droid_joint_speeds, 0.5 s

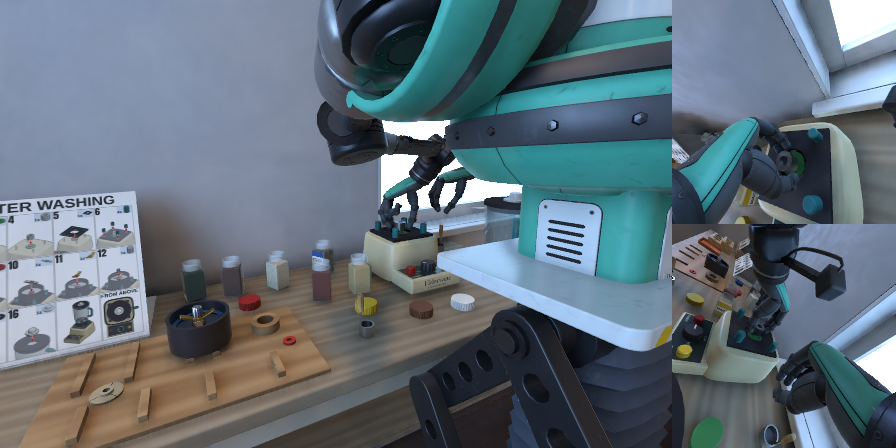R joints -62 140 14 77 -148 -45 -120, 539 -271 150, 12 24 -96, 42 87 26, 10, tips 15 35 124, 21 59 125, 4 60 125, -12 60 122, -27 62 109. L joints 72 -12 -88 56 34 -94 103, 523 -114 125, 0 1 -100, -83 -56 0, 37, tips 15 -21 124, 24 -72 126, 6 -73 125, -10 -41 66, -21 -39 59. Torso joints 341. Base. Camera -214 372 343, 90 -36 -24, -38 -92 -3

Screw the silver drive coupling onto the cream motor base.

[0.00, 0.00, 0.00, 0.00, 0.00, 0.00, 0.00, 0.90, 0.000, 0.000, 0.000, 0.000, 0.000, 0.000, 0.000, 0.000, 0.000, 0.000, 0.000, 0.000, 0.000, 0.000, 0.000, 0.00, 0.00, 0.00, 0.00, 0.00, 0.00, 0.00, 0.76, 0.000, 0.000, 0.000, 0.001, 0.015, 0.000, 0.000, 0.018, 0.000, 0.000, 0.000, 0.000, 0.000, 0.000, 0.000, 0.000, 0.000, 0.000, 0.000]
